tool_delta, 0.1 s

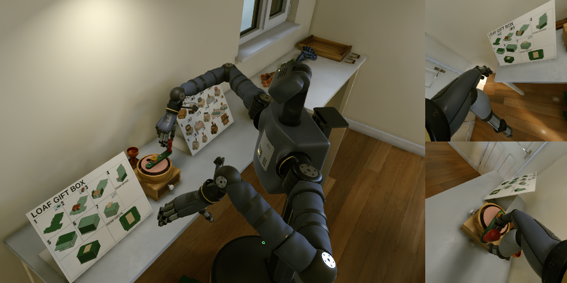R -139 965 1231, 0 100 1, -44 0 -90, 36, tips 15 21 124, 23 72 126, 7 72 125, -10 40 60, -22 40 54. L -24 817 663, 0 100 0, 100 0 -1, 96, tips 15 28 114, 21 -121 114, 4 -122 115, -13 -122 112, -29 -118 91. Base. Camera 1954, 4 61 79, 100 -7 0

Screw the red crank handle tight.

R500500500500500452499t500501500i500500500m500500500r500500503l501500502 L500500500t500500500i500500500m500500500r500500500l500500501 B500500500
